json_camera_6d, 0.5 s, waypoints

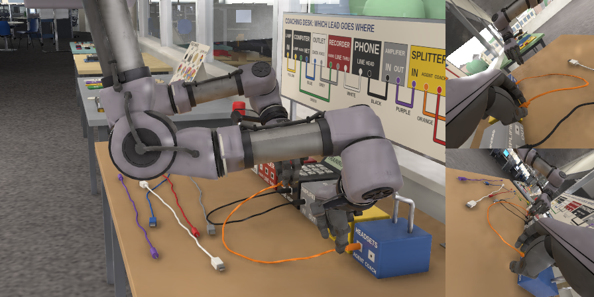R 193 155 959, 13 86 50, -25 -46 85, 29, tips 15 25 125, 22 69 126, 5 69 126, -11 40 66, -27 38 59. L 138 68 1223, 9 99 5, -35 -1 94, 6, tips 15 -36 124, 21 -58 125, 5 -57 125, -12 -43 56, -28 -40 51. Base. Camera 1291, 0 -97 -26
{"right": {"position": [0.193, 0.155, 0.959], "rotation": [-0.959, 0.237, -0.156, -0.252, -0.458, 0.853], "gripper": 0.029, "thumb": [0.015, 0.025, 0.125], "index": [0.022, 0.069, 0.126], "middle": [0.005, 0.069, 0.126], "ring": [-0.011, 0.040, 0.066], "little": [-0.027, 0.038, 0.059]}, "left": {"position": [0.138, 0.068, 1.223], "rotation": [-0.931, 0.102, -0.350, -0.353, -0.014, 0.935], "gripper": 0.006, "thumb": [0.015, -0.036, 0.124], "index": [0.021, -0.058, 0.125], "middle": [0.005, -0.057, 0.125], "ring": [-0.012, -0.043, 0.056], "little": [-0.028, -0.040, 0.051]}, "base": [0.000, 0.000, 0.000]}

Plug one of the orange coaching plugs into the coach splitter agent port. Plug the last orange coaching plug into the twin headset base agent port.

{"right": {"position": [0.193, 0.155, 0.957], "rotation": [-0.959, 0.237, -0.156, -0.252, -0.459, 0.852], "gripper": 0.029, "thumb": [0.015, 0.025, 0.125], "index": [0.022, 0.068, 0.126], "middle": [0.005, 0.068, 0.126], "ring": [-0.011, 0.040, 0.067], "little": [-0.027, 0.038, 0.059]}, "left": {"position": [0.139, 0.069, 1.222], "rotation": [-0.931, 0.102, -0.350, -0.354, -0.015, 0.935], "gripper": 0.000, "thumb": [0.018, -0.057, 0.115], "index": [0.020, -0.045, 0.120], "middle": [0.005, -0.046, 0.120], "ring": [-0.012, -0.043, 0.056], "little": [-0.027, -0.040, 0.052]}, "base": [0.006, -0.056, -0.128]}
